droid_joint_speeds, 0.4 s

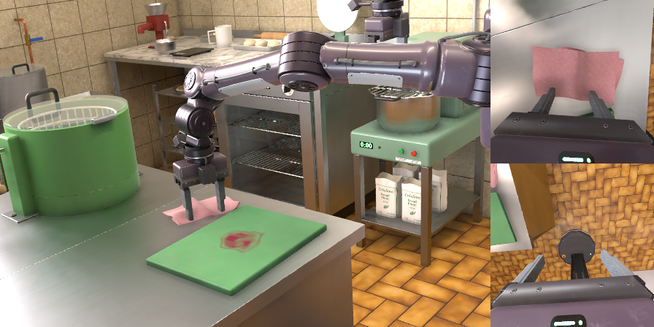R joints 162 4 -124 107 -37 61 -159, 373 30 1152, 0 0 -100, 0 -100 0, 110. L joints 99 33 -127 45 -71 28 85, 620 398 894, 1 0 -100, -33 -94 0, 66. Torso joints 710. Camera -353 1247 1443, 66 -67 -33, -73 -68 -9

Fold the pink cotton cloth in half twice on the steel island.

[0.01, 0.02, 0.01, 0.02, 0.00, -0.01, 0.01, 0.00, 0.10, 0.04, 0.02, 0.07, -0.09, -0.02, -0.02, 0.39, 0.000]
